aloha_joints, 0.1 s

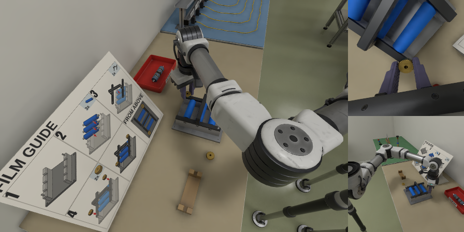R joints -54 96 90 110 84 88 -16, 710 -7 69, 0 0 -100, 64 77 0, 26. Torso joints 602. Base. Camera 590 429 576, 22 -52 -82, -94 -33 -4
[-0.948, 1.675, 1.566, 1.919, 1.470, 1.540, -0.278, 0.24, 0.602, 0.000, 0.000, 0.000]

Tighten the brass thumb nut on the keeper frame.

[-0.948, 1.663, 1.557, 1.919, 1.479, 1.553, 0.182, 0.00, 0.602, 0.000, 0.000, 0.000]
